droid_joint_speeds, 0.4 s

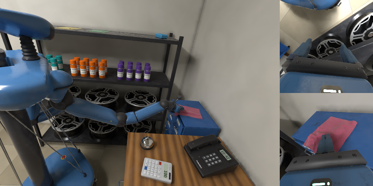R joints 30 55 58 18 -48 163, 822 -577 929, 89 -24 -39, -27 -96 -1, 4. L joints -1 -25 134 0 -101 1, 302 212 609, 14 0 -99, 0 100 0, 94. Torso joints 444. Camera -105 -918 1513, 67 58 -47, 69 -72 9

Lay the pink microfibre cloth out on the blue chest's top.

[0.02, -0.08, 0.06, -0.19, 0.05, 0.20, 0.93, 0.00, 0.00, 0.00, 0.00, 0.00, 0.00, 0.00, 0.000]
